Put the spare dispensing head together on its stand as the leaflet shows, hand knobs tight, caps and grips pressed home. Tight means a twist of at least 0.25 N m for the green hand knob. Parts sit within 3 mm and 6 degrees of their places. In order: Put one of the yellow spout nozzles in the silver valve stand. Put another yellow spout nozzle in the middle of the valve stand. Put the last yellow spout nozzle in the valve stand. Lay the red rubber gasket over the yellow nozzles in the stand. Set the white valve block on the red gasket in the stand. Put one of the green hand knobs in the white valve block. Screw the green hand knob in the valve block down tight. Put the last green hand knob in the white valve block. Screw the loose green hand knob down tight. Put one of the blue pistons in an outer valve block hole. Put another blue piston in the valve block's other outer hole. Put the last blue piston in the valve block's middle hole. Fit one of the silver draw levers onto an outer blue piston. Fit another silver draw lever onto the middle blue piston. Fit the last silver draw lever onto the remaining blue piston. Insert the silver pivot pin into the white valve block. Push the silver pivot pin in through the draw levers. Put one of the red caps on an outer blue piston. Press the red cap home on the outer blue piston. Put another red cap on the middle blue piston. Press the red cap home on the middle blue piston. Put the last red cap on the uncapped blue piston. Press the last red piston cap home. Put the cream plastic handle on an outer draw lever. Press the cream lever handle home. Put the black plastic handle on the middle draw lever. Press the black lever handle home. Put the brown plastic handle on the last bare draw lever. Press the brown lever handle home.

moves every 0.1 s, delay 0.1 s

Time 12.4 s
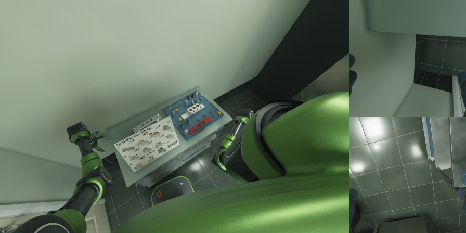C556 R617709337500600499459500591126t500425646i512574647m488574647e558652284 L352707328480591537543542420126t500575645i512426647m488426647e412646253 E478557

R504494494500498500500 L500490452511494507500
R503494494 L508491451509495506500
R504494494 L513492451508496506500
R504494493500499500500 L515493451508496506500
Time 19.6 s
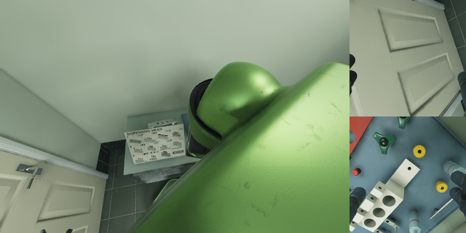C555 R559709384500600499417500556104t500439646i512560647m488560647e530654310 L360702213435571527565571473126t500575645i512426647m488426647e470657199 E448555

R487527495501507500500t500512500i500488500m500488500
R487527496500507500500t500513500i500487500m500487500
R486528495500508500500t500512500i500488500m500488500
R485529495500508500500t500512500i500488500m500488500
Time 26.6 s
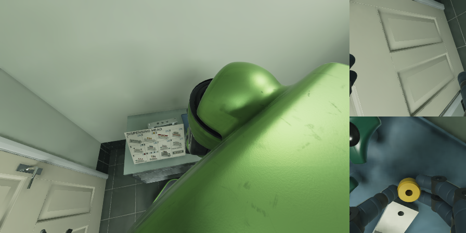C555 R550738382500600500428501569020t500481644i512519646m488518646e529654313 L360702213435571527565571473126t500575645i512426647m488426647e470657199 E448555

R499464499500493500500
R499456500500490500500
R494452503500488500500
R488452508500486500500
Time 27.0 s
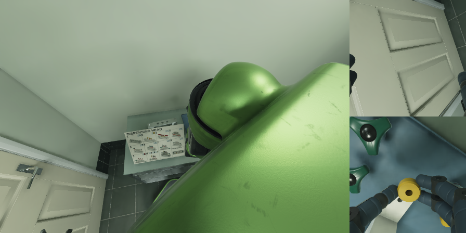C555 R549726382501600500422501563020t500481644i512519646m488518646e528655308 L360702213435571527565571473126t500575645i512426647m488426647e470657199 E448555

R477460514500484500500
R468470520500483500500
R461481524500483500500
R458488527500483500500
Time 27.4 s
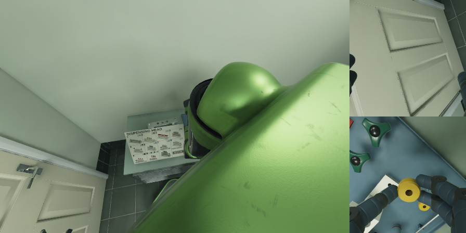C555 R542714387501600500412501548020t500481644i512519646m488518646e526654310 L360702213435571527565571473126t500575645i512426647m488426647e470657199 E448555

R456491527500483501500
R455492527500484501500
R454493524500484501500
R453495522500485500500
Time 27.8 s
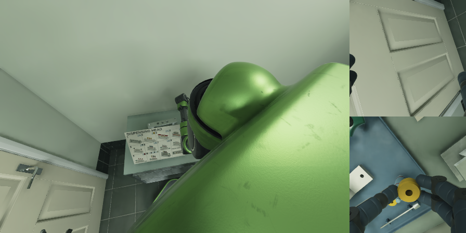C555 R527711396501600500405501531020t500481644i512519646m488518646e522652317 L360702213435571527565571473126t500575645i512426647m488426647e471657199 E448555

R451498518500486500500
R449499514500487500500
R448500509501488501500
R448501504501489501500
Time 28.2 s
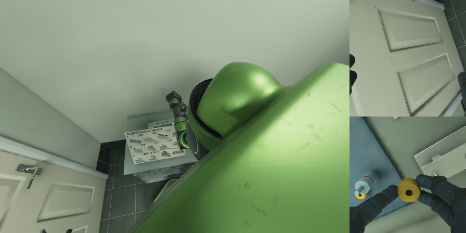C555 R511711402501600499401501515020t500481644i512519646m488518646e516649323 L360702213435571527565571473126t500575645i512426647m488426647e471657199 E448555

R448502501501491501500
R448505498500492500500
R450510497500492500500
R454517497500493500500
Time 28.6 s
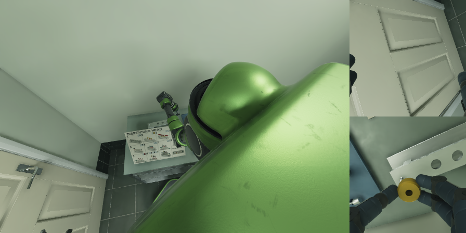C555 R494712403501600500400501505020t500481644i512519646m488518646e509647325 L360702213435571527565571473126t500575645i512426647m488426647e471657199 E448555

R468523499500495501500t500511497i500489496
R482526500
R494522500
R499516498
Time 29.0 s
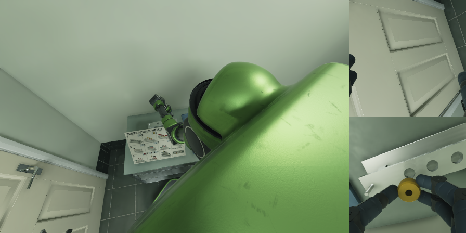C555 R484719403501600500400501499020t500481645i512518646m488518646e505645328 L360702213435571527565571473126t500575645i512426647m488426647e471657199 E448555

R501508498
hold
hold
hold
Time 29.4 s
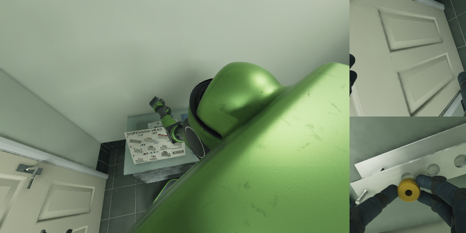C555 R484723403500600500400500499020t500481645i512518646m488518646e505645328 L360702213435571527565571473126t500575645i512426647m488426647e471657199 E448555

R500501500
R501502500500500499500
R501504500
R501505499500500498500
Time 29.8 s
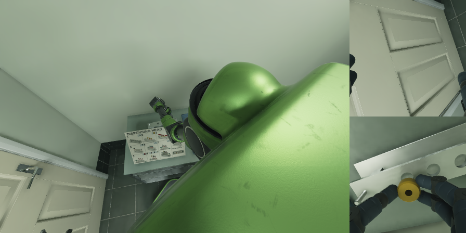C555 R484723403501600500400501499020t500481645i512518646m488518646e504644329 L360702213435571527565571473126t500575645i512426647m488426647e471657199 E448555

R501507499499500497500
R501508499
R501509499499500497500
R501509499
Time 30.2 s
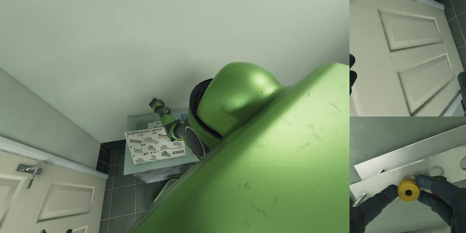C555 R484726403504600499400504499020t500481645i512518646m488518646e503643331 L360702213435571527565571473126t500575645i512426647m488426647e471657199 E448555

R501509499
R501509498
R500506499
R500504499
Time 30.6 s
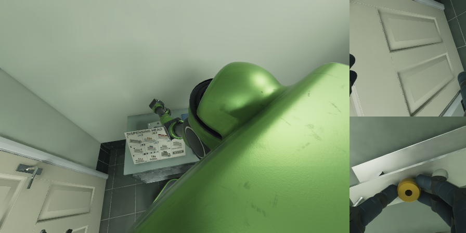C555 R484729403505600499400505499020t500481645i512518646m488518646e502641333 L360702213435571527565571473126t500575645i512426647m488426647e471657199 E448555

hold
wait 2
Rt500509497i500492498m500494499
Rt500503499i500497499m500498499
Rt500499500i500501500m500501500
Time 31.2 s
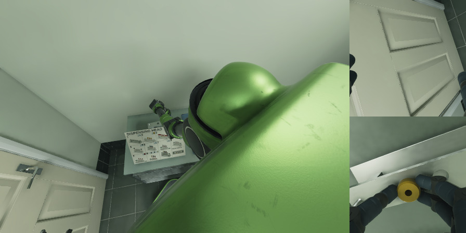C555 R484730403505600499400505499021t500480645i512518646m488518646e501641333 L360702213435571527565571473126t500575645i512426647m488426647e471657199 E448555

Rt500498500i500502500m500502500
Rt500497500i500504500m500504500
Rt500496500i500505500m500505500
Rt500494500i500509501m500509501
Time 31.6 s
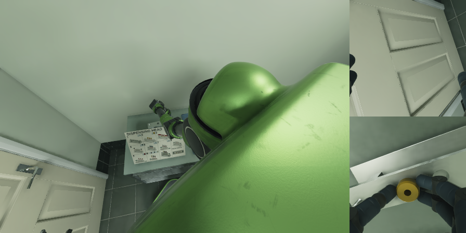C555 R484730403505600499400505499026t500477645i512520646m488519646e501641333 L360702213435571527565571473126t500575645i512426647m488426647e471657199 E448555

Rt500496500i500509501m500509501
Ri500509501m500509501
Ri500507501m500508501
Ri500506501
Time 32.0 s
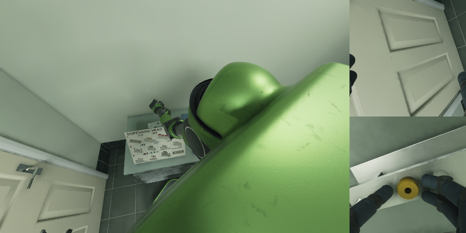C555 R484730403505600499400505499037t500472645i512527646m488527646e501641333 L360702213435571527565571473126t500575645i512426647m488426647e471657199 E448555

hold
Rm500504501
Ri500503501
Rm500503502
Ri500502501m500502502
hold
R501500499i500501501m500501501
R501497499i500500501
R501490499500500500500i500499500
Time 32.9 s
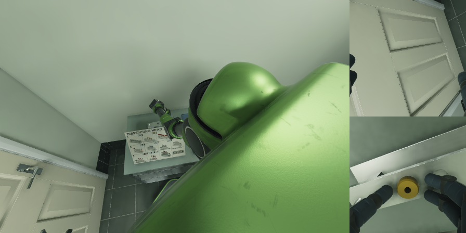C555 R484729403505600499400505499040t500472645i512530647m488528647e502641333 L360702213435571527565571473126t500575645i512426647m488426647e471657199 E448555

R502481499500501501500
R503470499501501502500i500498499m500499499
R505460499501502503500i500498499m500498499
R511456500501503503500t500496500i500502499m500502499
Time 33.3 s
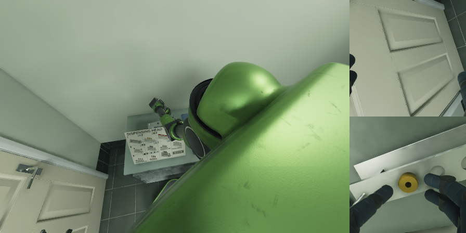C555 R484723403503600499400503500039t500472645i512529647m488529647e505644329 L360702213435571527565571473126t500575645i512426647m488426647e471656199 E448555

R522458501501504502500i500503500
R534468503500505502500
R543480505500506501500t500498500
R549490508500506500500
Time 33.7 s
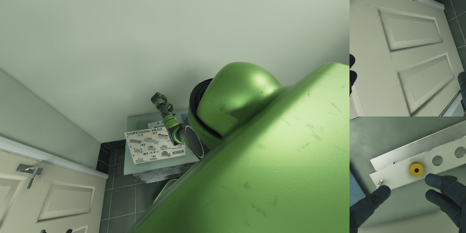C555 R491711404500600500400500504045t500469645i512531647m488531647e510647326 L360702213435571527565571473126t500575645i512426647m488426647e471657199 E448555

R551495509500506500500
R552497510500505500500
R552496510500505500500
R552497509500505499500
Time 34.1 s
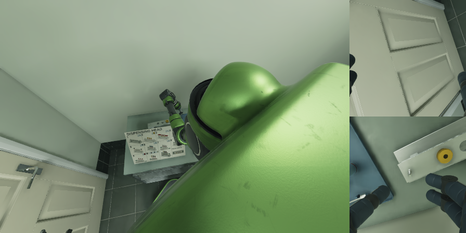C555 R507709407500600500401500511046t500468645i512531647m488531646e516648326 L360702213435571527565571473126t500575645i512426647m488426647e471657199 E448555

R552497509500505499500
R552498509500505499500
R552499509501506500500
R552501508501506500500
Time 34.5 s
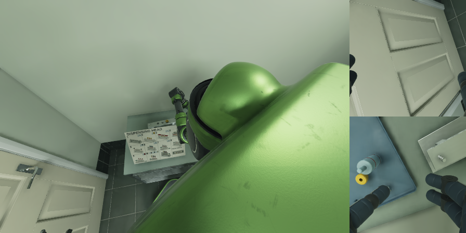C555 R524708410500600499401500517046t500468645i512531647m488531646e521647329 L360702213435571527565571473126t500575645i512426647m488426647e471657199 E448555

R551504506501506500500
R549509503500505499500
R546516499500504499500
R541524496500504499500
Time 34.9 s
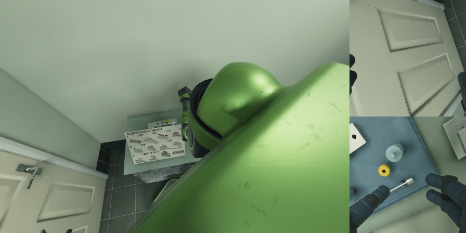C555 R541710413500600500403500523046t500468645i512531647m488531646e526646331 L360702213435571527565571473126t500575645i512426647m488426647e471657199 E448555

R534534493
R524538494501502500500
R513537496
R506530498501501500500
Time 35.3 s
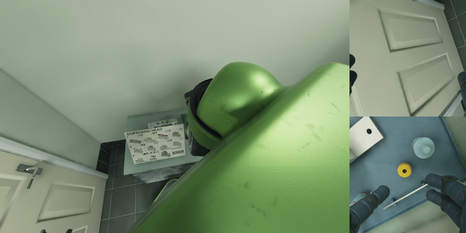C555 R551721411500600500403500526046t500468645i512531647m488531646e529645332 L360702213435571527565571473126t500575645i512426647m488426647e470657199 E448555

R501521499
R500512499
hold
R500501498
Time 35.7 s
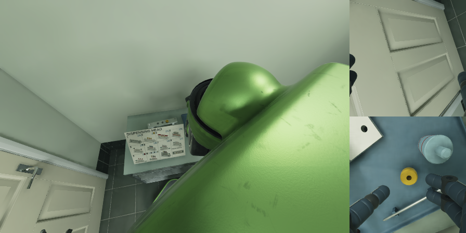C555 R552728412500600500404500527046t500468645i512531647m488531646e530644335 L360702213435571527565571473126t500575645i512426647m488426647e470657199 E448555

hold
hold
hold
hold
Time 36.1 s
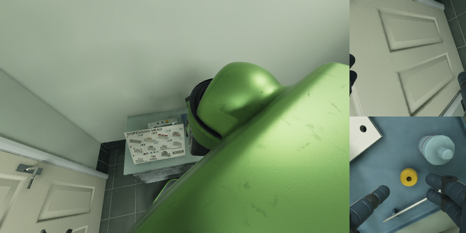C555 R552729411500600500404500527046t500468645i512531647m488531646e529644334 L360702213435571527565571473126t500575645i512426647m488426647e470657199 E448555

R500501499
R499505499
R499510499
R499515499
R500518499
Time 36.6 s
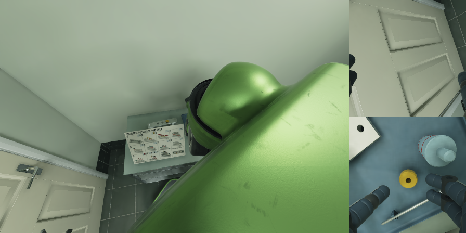C555 R552732411500600500404500527046t500468645i512531647m488531646e529643336 L360702213435571527565571473126t500575645i512426647m488426647e470657199 E448555

R500517500
R500515501
R500511500
R500508500
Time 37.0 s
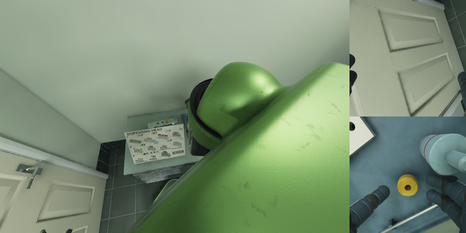C555 R552737412500600500404500527046t500468645i512531647m488531646e530640340 L360702213435571527565571473126t500575645i512426647m488426647e470657199 E448555

hold
hold
hold
Rt500504500i500496500m500496500
Rt500505500i500495500m500495500
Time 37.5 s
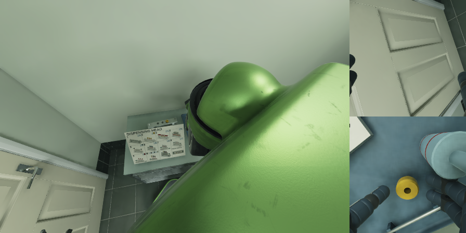C555 R552739412500600500404500527045t500468645i512530647m488531646e530640342 L360702213435571527565571473126t500575645i512426647m488426647e470657199 E448555

Ri500495500
Rt500505500i500495500m500495500
Rt500505500i500495500m500495500
Rt500505500i500495500m500495500
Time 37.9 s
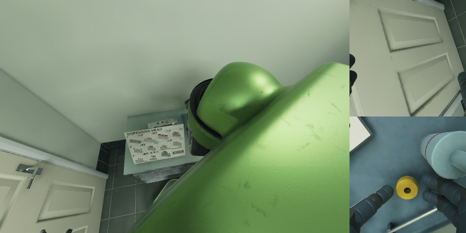C555 R552739412500600500404500527032t500475645i512524647m488525646e530640342 L360702213435571527565571473126t500575645i512426647m488426647e471657199 E448555

Rt500505500i500495500m500495500
Rt500505500i500495500m500495500
Rt500505500i500495500m500495500
Rt500499500i500499500m500495500
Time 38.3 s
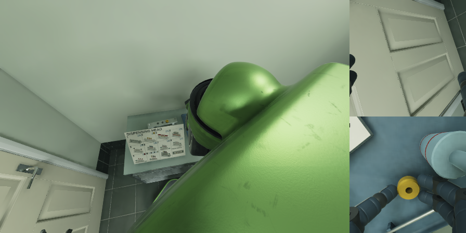C555 R552739412500600500404500527023t500479646i512520647m488519647e530640342 L360702213435571527565571473126t500575645i512426647m488426647e470657199 E448555

Rt500499500m500498500
Rt500506498i500495498m500497499
Rt500512496i500492497m500495498
hold
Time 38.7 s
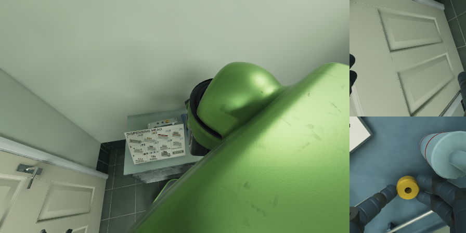C555 R552739412500600500404500527021t500480645i512519646m488518647e530640342 L360702213435571527565571473126t500575645i512426647m488426647e471657199 E448555

hold
R500496499i500492498m500494498
R500491499
R499483498
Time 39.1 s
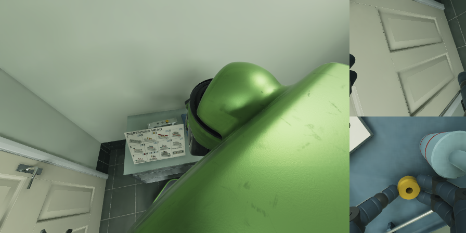C555 R552738412500600500404500527021t500481645i512519647m488518646e530640341 L360702213435571527565571473126t500575645i512426647m488426647e470657199 E448555

R499474498i500491497m500493497
R499463497t500510497
R499454498
R494450497500499500500t500511496i500490497m500492497
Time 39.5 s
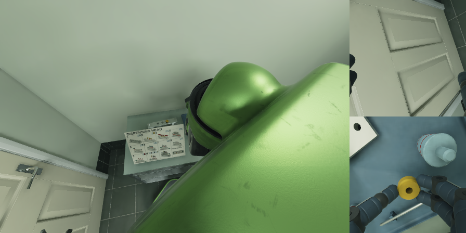C555 R551728412500600501404500527020t500481645i512519647m488518646e529644334 L360702213435571527565571473126t500575645i512426647m488426647e470657199 E448555

R486450496499498500500t500512496i500489497
R474458494499497500500
R464467492499496500500
R455480490500494500500
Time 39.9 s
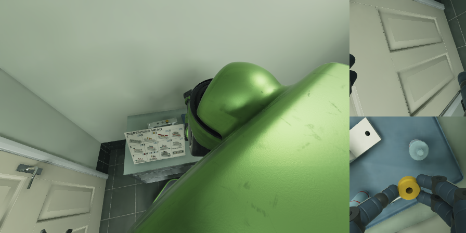C555 R544713411501600500403501524020t500481645i512519647m488517646e527647329 L360702213435571527565571473126t500575645i512426647m488426647e470657199 E448555

R450488490500494500500
R449494491500493500500
R449496492500493501500
R449498492500493501500
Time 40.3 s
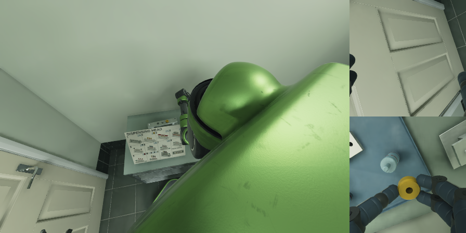C555 R528710408501600500401501516020t500481645i512519647m488517646e522649325 L360702213435571527565571473126t500575645i512426647m488426647e471657199 E448555

R449498493500494501500
R449499493500494500500
R449500493500494500500
R449500492500494500500
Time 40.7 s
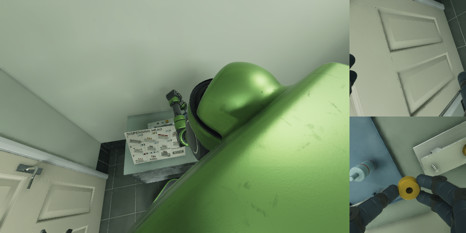C555 R511710406501600500400501509020t500481645i512519647m488517646e516649324 L360702213435571527565571473126t500575645i512426647m488426647e471657199 E448555

R449501492500495501500
R448501491500496501500
R447503491500496501500
R447504491500496500500
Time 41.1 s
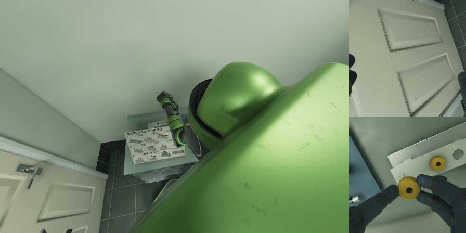C555 R494711403501600501400501504020t500481645i512519647m488517646e510648325 L360702213435571527565571473126t500575645i512426647m488426647e471657199 E448555

R449506492500496500500
R451510493
R455515492499497501500
R468520493
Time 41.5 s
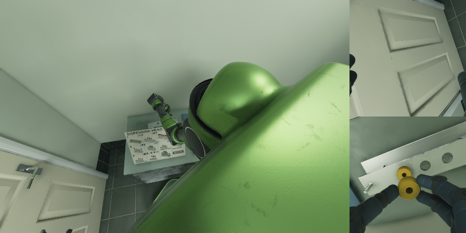C555 R478714401501600500400501500020t500481645i512519647m488517646e503645327 L360702213435571527565571473126t500575645i512426647m488426647e471657199 E448555

R482524495
R494522497
R499517499
hold
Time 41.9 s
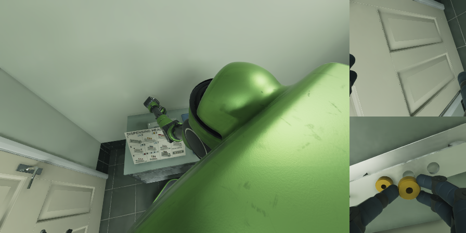C555 R474722400501600500400501499020t500481645i512519647m488517646e500643329 L360702213435571527565571473126t500575645i512426647m488426647e471657199 E448555

hold
hold
hold
R501500498501502500500
R501501499500504501500
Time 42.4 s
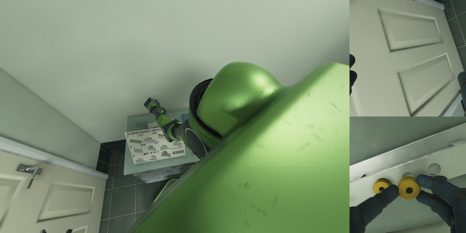C555 R473723400500600500400500500020t500481645i512519647m488517646e500642330 L360702213435571527565571473126t500575645i512426647m488426647e471657199 E448555

R501503499500509502500
R502503499499513503500
R502504499499517503500
R503504499499518503500
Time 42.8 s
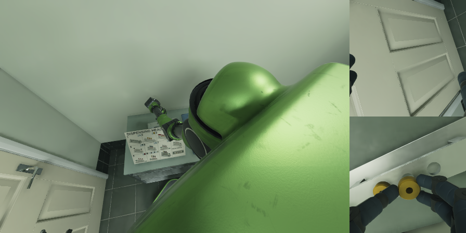C555 R474724400498600499401498512020t500481645i512519647m488517646e500641332 L360702213435571527565571473126t500575645i512426647m488426647e471657199 E448555

R502504500500519504500
R502504500499518504500
R502503500499514503500i500488496
R502502500499510502500
